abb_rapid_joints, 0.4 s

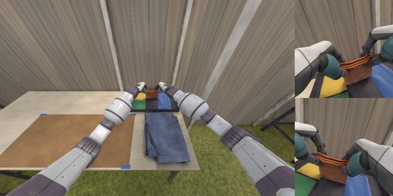R joints 54 31 -53 80 24 -31 55, 886 -90 949, 36 39 -84, 92 0 40, 4, tips 21 49 154, 30 73 156, 6 75 154. L joints 45 14 -32 79 18 -40 36, 886 9 950, 36 -39 -85, -92 0 -39, 3, tips 20 -48 154, 30 -71 156, 6 -71 155. Torso joints 561. Base. Head 0 42. Camera 122 0 1548, 74 0 -67, 0 -100 0
T_ROB_R: MoveAbsJ [54.1,31.0,-53.3,80.0,24.3,-31.5,54.7], vmax, fine, tool0;
T_ROB_R: g_MoveTo 3.8;
T_ROB_R: Set_thumb [21.3,49.5,154.0];
T_ROB_R: Set_index [30.0,72.8,156.1];
T_ROB_R: Set_middle [6.2,74.5,153.7];
T_ROB_L: MoveAbsJ [44.6,13.9,-32.5,78.9,18.0,-40.4,36.1], vmax, fine, tool0;
T_ROB_L: g_MoveTo 2.6;
T_ROB_L: Set_thumb [20.5,-48.2,153.9];
T_ROB_L: Set_index [29.8,-71.3,155.9];
T_ROB_L: Set_middle [6.3,-71.2,154.5];
Set_torso [561.0];
Set_base [0.0,0.0,0.0];
Set_head [-0.1,42.0];

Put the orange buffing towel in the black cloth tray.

T_ROB_R: MoveAbsJ [54.2,31.4,-53.8,80.2,25.4,-31.3,54.2], vmax, fine, tool0;
T_ROB_R: g_MoveTo 0.0;
T_ROB_R: Set_thumb [22.7,67.3,147.9];
T_ROB_R: Set_index [29.0,57.0,151.3];
T_ROB_R: Set_middle [6.4,71.8,152.7];
T_ROB_L: MoveAbsJ [44.1,14.0,-32.4,79.4,17.8,-40.7,36.2], vmax, fine, tool0;
T_ROB_L: g_MoveTo 0.0;
T_ROB_L: Set_thumb [23.1,-66.7,147.1];
T_ROB_L: Set_index [29.1,-56.3,150.6];
T_ROB_L: Set_middle [6.5,-66.6,152.6];
Set_base [-0.1,0.2,0.0];
Set_head [-0.1,41.9];
